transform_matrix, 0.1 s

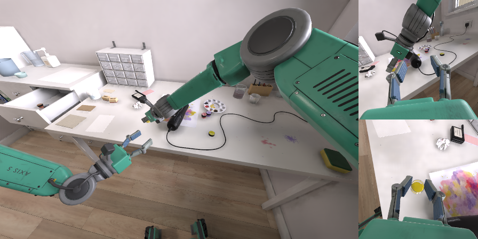R 620 108 145, 52 51 -68, 71 -71 0, 29. L 427 94 213, 71 -71 0, -71 -71 0, 56. Base. Camera 127 -6 569, 73 -9 -67, -12 -99 0
right matrix: 0.483 0.706 0.518 0.620 0.484 -0.708 0.514 0.108 0.730 0.002 -0.684 0.145; gripper: 0.029
left matrix: 0.000 -0.707 0.707 0.427 0.001 -0.707 -0.707 0.094 1.000 0.001 0.001 0.213; gripper: 0.056
base: 0.000 0.000 0.000

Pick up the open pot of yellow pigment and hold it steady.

right matrix: 0.484 0.707 0.515 0.594 0.484 -0.707 0.516 0.080 0.729 0.000 -0.684 0.167; gripper: 0.024
left matrix: 0.001 -0.706 0.708 0.428 0.001 -0.708 -0.706 0.093 1.000 0.001 0.000 0.213
